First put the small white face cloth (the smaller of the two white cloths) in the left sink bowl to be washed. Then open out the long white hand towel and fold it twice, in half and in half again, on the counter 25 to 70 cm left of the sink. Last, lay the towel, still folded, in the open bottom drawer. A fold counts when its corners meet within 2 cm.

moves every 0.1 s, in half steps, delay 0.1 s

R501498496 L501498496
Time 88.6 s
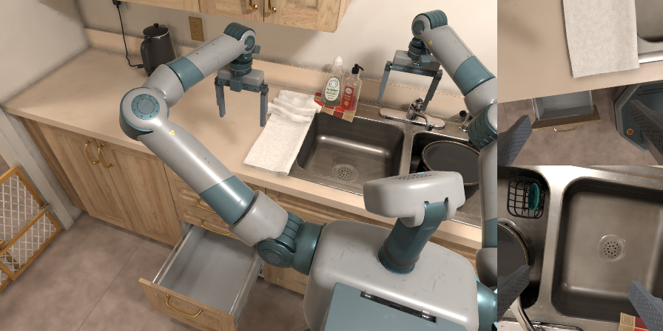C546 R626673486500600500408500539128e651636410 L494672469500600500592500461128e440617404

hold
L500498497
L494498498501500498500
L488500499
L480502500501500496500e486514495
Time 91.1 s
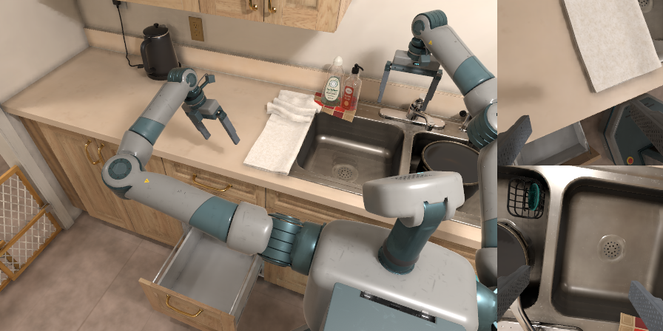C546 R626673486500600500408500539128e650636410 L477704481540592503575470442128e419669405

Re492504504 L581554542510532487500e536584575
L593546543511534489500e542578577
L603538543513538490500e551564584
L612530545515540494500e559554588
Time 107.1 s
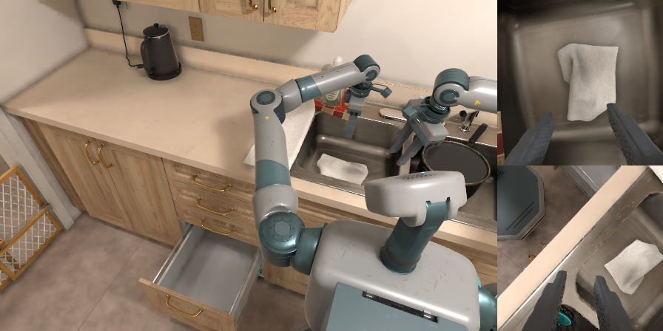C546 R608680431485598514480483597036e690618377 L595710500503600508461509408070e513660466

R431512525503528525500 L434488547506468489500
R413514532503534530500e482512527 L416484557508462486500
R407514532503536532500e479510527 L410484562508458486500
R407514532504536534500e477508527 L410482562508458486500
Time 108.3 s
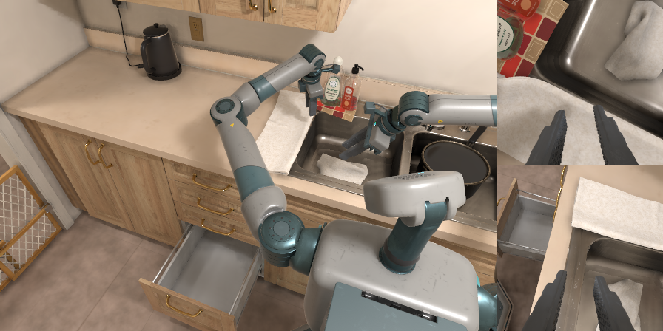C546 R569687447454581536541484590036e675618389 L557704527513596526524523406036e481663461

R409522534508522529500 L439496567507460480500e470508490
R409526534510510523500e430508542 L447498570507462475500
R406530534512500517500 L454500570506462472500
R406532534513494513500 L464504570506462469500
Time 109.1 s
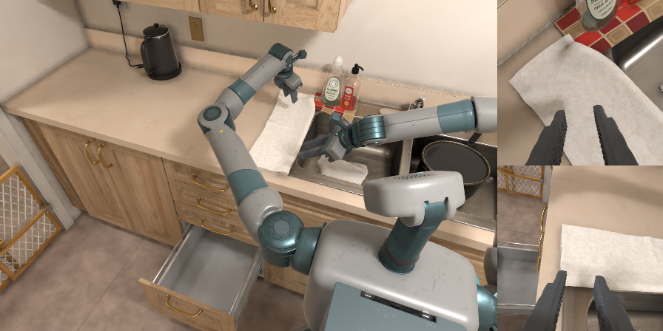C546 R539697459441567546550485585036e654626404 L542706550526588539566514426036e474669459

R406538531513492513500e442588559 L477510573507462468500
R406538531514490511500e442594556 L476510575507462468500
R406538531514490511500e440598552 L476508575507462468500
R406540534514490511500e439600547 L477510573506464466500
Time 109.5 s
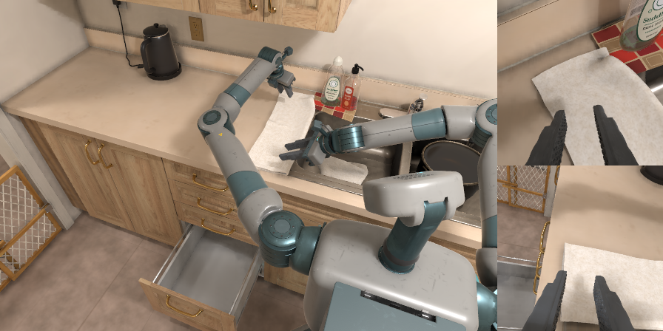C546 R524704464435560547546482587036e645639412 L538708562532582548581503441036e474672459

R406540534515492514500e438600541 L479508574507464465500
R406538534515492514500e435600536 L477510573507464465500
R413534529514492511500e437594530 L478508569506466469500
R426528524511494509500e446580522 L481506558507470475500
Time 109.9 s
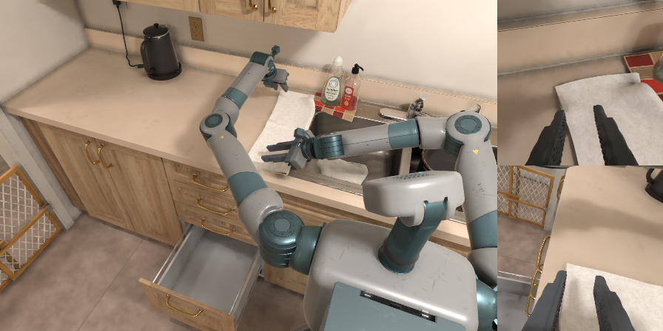C546 R509710470429552548543479588036e635653418 L535710574537574556590488458036e476676460

R447520517508494506500e459558514 L486502542506478482500
Re474534508
L497498508
R497498498502500501500 L500496500501498498500
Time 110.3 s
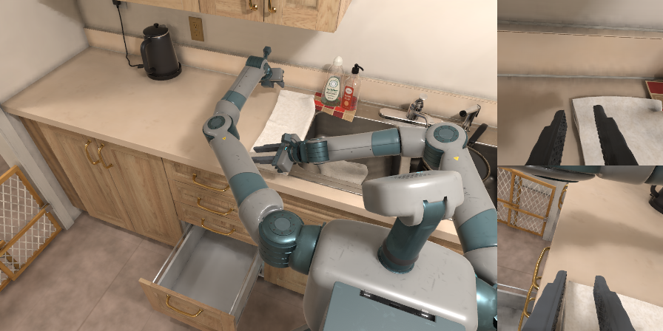C546 R501714473426548547541476588036e631660420 L532711581537569562592480468036e477678460

hold
R500498497
hold
hold
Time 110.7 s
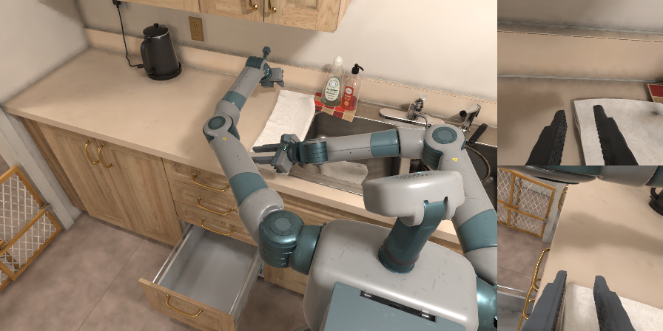C546 R501714473426548548541476588036e630661420 L532711582537569562593479468036e477678460

hold
L504494495
hold
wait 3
R492510501 L510514510
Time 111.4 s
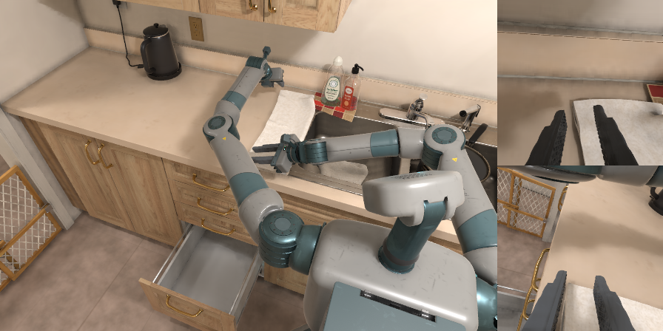C546 R501714473426548548541476588036e630661420 L532711582537569562593479468036e477678460

R482522504 L517532523
R472532507 L526548535
R473534509502500501500e461532505 L526552538
R477534507e470528503 L521546529
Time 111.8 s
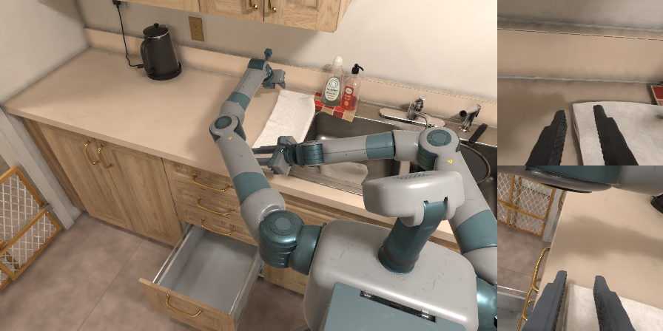C546 R497718474426548548541476588036e627665420 L535717586537569562592479468036e485680463

R485530503e478528503 L516538515500498500500
R494526501e488528503 L509528504
R498520499e493524502 L507520498
R503514502e494512501 L506514495500500500500
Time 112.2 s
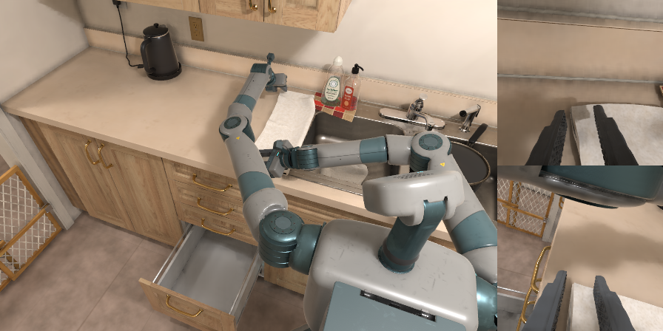C546 R495723475426547548541476588036e625669421 L537723589537569562593479469036e490683464

R505506506e494506501 L510506493
R507500513 L517500491
R509496517 L523496487
R511496521 L525496484
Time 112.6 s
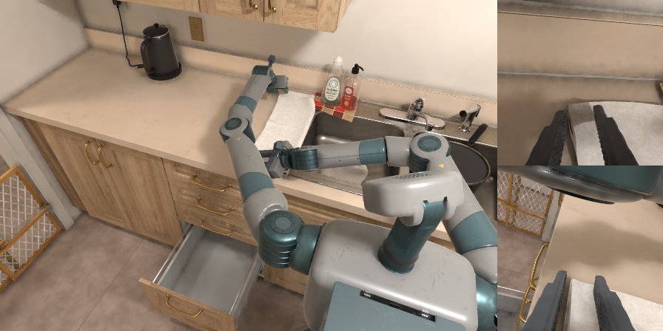C546 R496724477426547548541476588036e625669421 L539724588537569562592479468036e490683464

R513496523 L527496485
R515498524 L527496485
R511498521 L527496485
R511498516 L520496487
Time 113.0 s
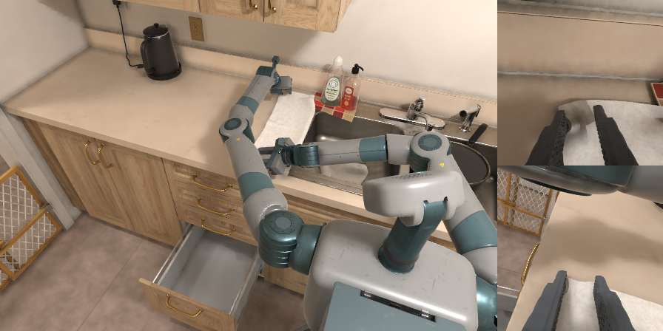C546 R498724481426547548541476588036e625668421 L543724587537569562593479468036e489684464

hold
R503498500
hold
hold
R500498497500500500490 L502496494500500500464
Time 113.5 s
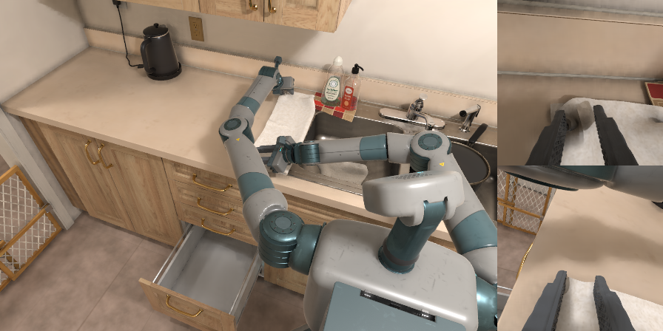C546 R498724483426547548541476588036e624667421 L545724586537569562593479468036e489684464

R500500497500500500490 L501498496
R501502496500500500490
R502502497500500500490 L501500496
R502500497500500500490
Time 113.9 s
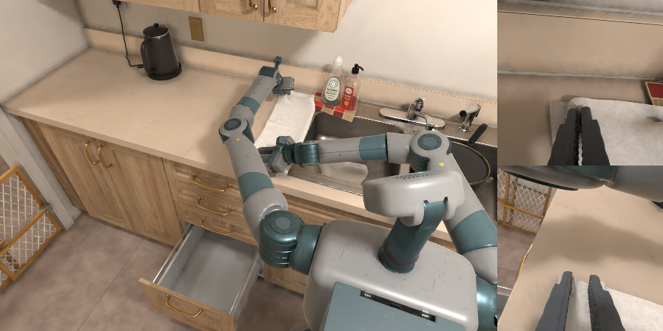C546 R498724483426547548541476588016e624667421 L545724586537569562593479468005e489684464

R502498497500500500492
R501498496501500498494
hold
hold
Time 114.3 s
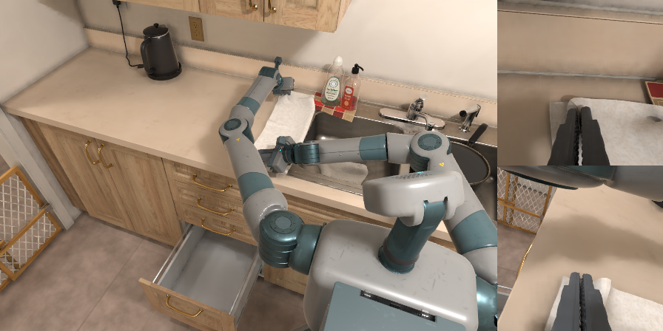C546 R498724483426548548541476588003e624667421 L545725586537569562593479468005e489684464

hold
R501494496 L500492497
R499476489 L487474500
R495454484 L473450502
R493434477e493444492 L460432502
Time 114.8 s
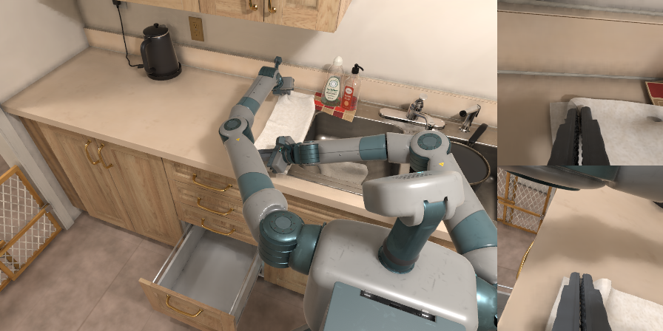C546 R498723482426548548541475588003e624665420 L544723586537569562593479468005e489683464

R491426473e493434490 L453424502
R490422470e493430487 L452422504
R491428473e493436487 L455426503
R495446481e493454490 L468446503
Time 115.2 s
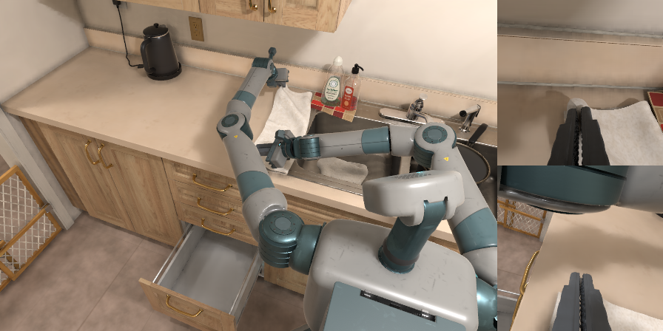C546 R497712479426548548541475588003e624655419 L537712587537569562592479468005e488677464

R497468488e493470492
Re495488496
L500492497
hold
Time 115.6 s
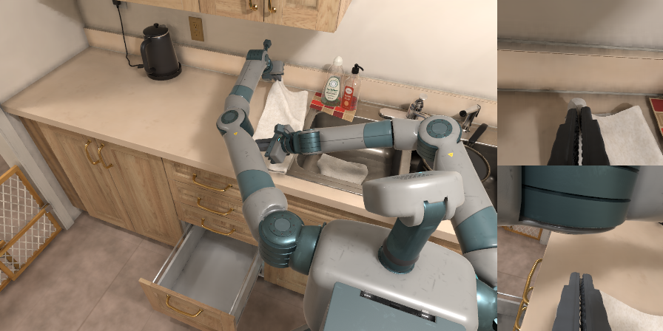C546 R496707477426548548541475588003e623652418 L533707588537569562593479468005e488675464

hold
hold
hold
Le510496503
Le507490500
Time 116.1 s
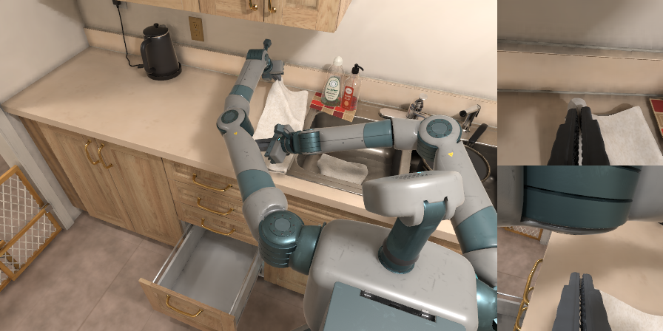C546 R496707477426548548541475588003e623652418 L533707588537569562593479468005e488675464

Le504480498
Le504476498
Le507474500
Le510476503
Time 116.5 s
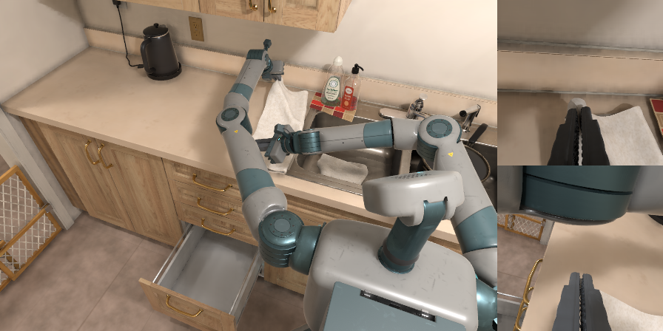C546 R496707477426548548541475588003e623652418 L533707588537569562593479469005e487671464

Le510476500
R501496496499500502500 L496496495
R503484492494500505500 L463482502498492506500e516470499
R507470488487500507500 L424464510497482513500
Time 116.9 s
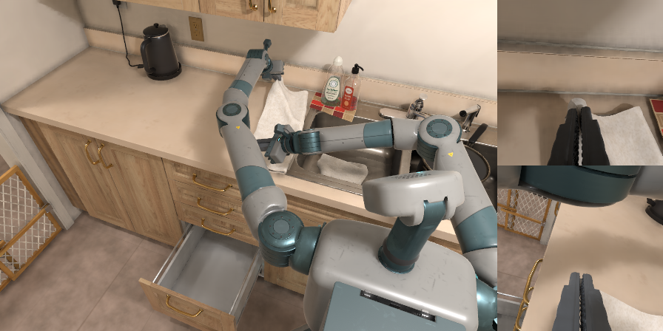C546 R496707477426548548541476588003e624652418 L533707588537569562593479469005e487667463

R509458484480500510500 L389446516497472520500
R509452482477500510500 L374440517495468524500
R509452482477500510500e493430477 L377444512495468524500
R508456483478500509500e498452483 L387450507496470522500
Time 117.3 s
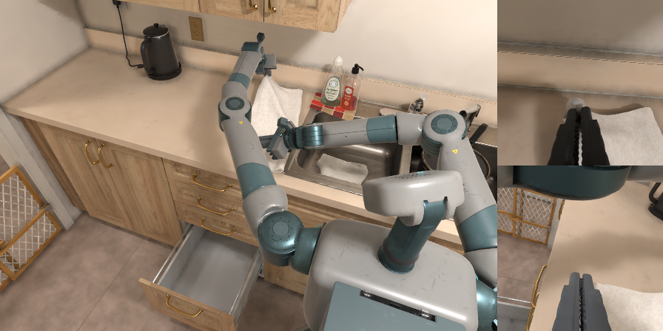C546 R497701475424549543542487590003e624642415 L517700591522573564597488481005e492660464

R508460483481500508500e509478492 L396454501497472520500
R506458479485500506500e518498499 L390454492497472518500e574480509
R507454475489500504500e523504503 L383450481497472513500e540478503
R506452472 L376446468498472509500e473474489
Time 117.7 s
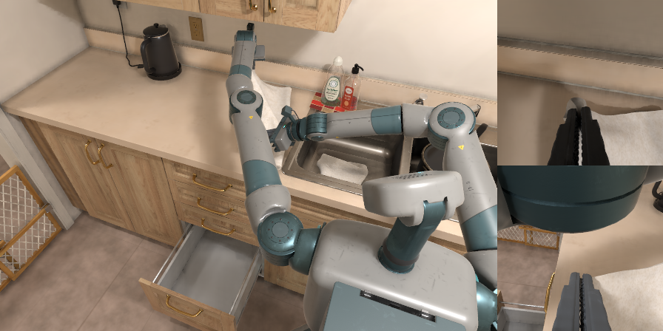C546 R498695473422550538543498590003e626638414 L499693593505576565600497496005e500656464

R506452469 L373448456498472506500
R503452470499500502500 L370450446500472503500
R501450468 L372452440500472500500
R506450469 L377452436500474500500
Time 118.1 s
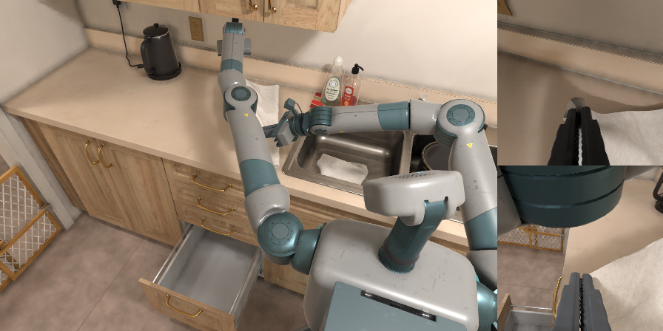C546 R498687469421550537543500590003e629634412 L479685587493577564599500511005e484651459

R506450469 L381452435500474500500
R509450469 L384452431500474500500
R507450470 L383450429500472500500
R506448469 L387450424500474500500e430476457
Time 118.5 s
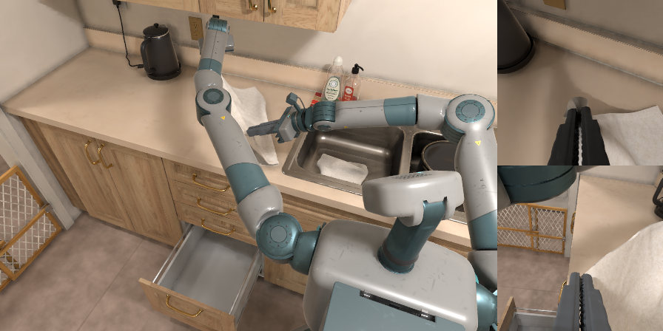C546 R499680466421549537543500590003e631629409 L461678578484576562597500525005e469648452

R507446470 L391448419498474499500
R509444472 L394448414498474499500
R510444470 L398448409498474499500
R510446470 L403448406497474500500
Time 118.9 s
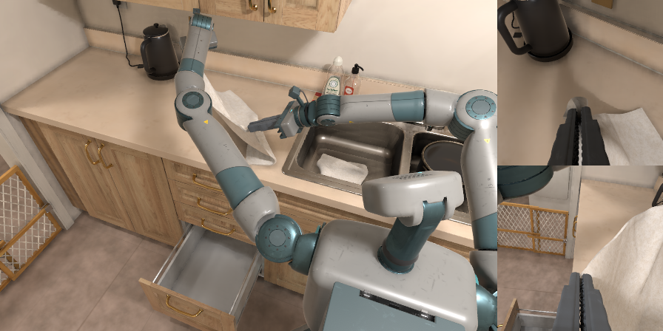C546 R500672462421549537543500590003e633625407 L443670566476577559593499538005e457644443

R510444470 L406446403496474499500
R511442473 L407446401496474499500
R512442471 L409444398497474498500e454490455
R512444471 L412446395498474499500e452492451
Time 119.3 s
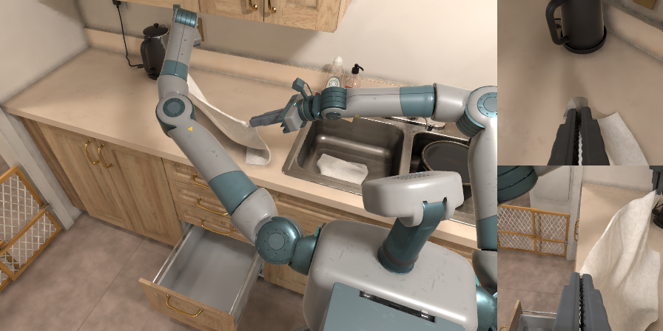C546 R502663458421549537543500590003e635621404 L428662551469578555587500550005e447643435

R512444471 L416446393498474499500e455494450
R512444471 L421448389497474500500e456498452
R513444473 L425448387497472500500e461498455
R513444473 L430448384497472500500
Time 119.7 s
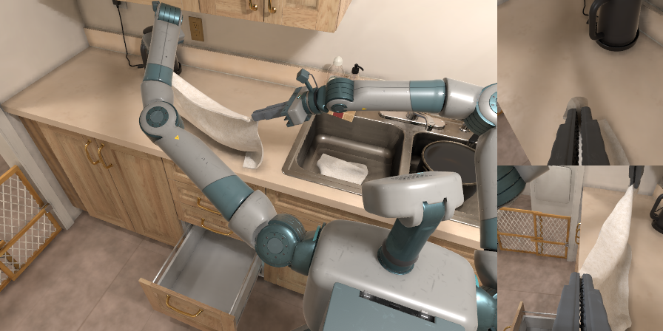C546 R503655454421549537543500590003e638617401 L415654535463578550579499561005e439643426

R513446473 L434450379497470500500
R513444473 L438450374500470500500
R515446474 L442450372500470500500
R514446475 L443450371499470502500
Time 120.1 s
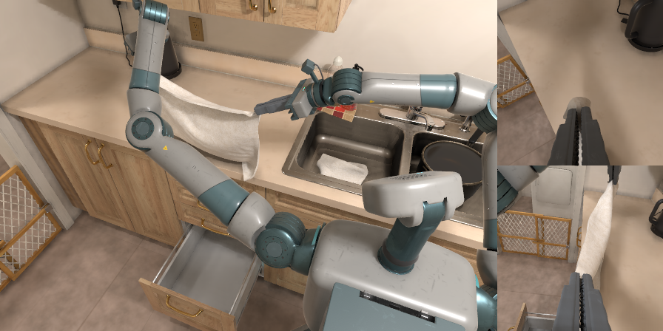C546 R505646450421550537543500590003e640614399 L404647517456579543569499572005e432645419

R514448475 L446452376497470500500
R511456479 L456458393497474500500
R511466483 L468468417497480500500
R507480488 L482480448
